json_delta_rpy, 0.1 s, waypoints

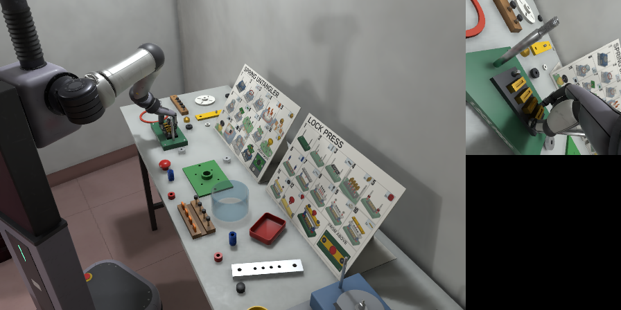R 509 -14 45, -9 -19 -98, 87 -49 1, 15, tips 12 19 105, 12 56 106, 6 38 53, -8 36 48. Base. Camera -472 -1062 887, 66 49 -57, 59 -81 -2

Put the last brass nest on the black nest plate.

{"arm": {"position": {"x": -0.3, "y": -0.2, "z": -1.6}, "rotation": {"roll": 0.0, "pitch": 0.1, "yaw": 0.1}, "grip": 0.15, "thumb": {"thumb_x": 0.2, "thumb_y": 0.1, "thumb_z": 0.0}, "index": {"index_x": 0.0, "index_y": -0.1, "index_z": -0.1}, "middle": {"middle_x": 0.0, "middle_y": 0.1, "middle_z": 0.0}, "ring": {"ring_x": 0.1, "ring_y": -0.7, "ring_z": 0.4}}, "base": {"forward": -0.3, "left": -0.2, "turn_left": 0.0}}
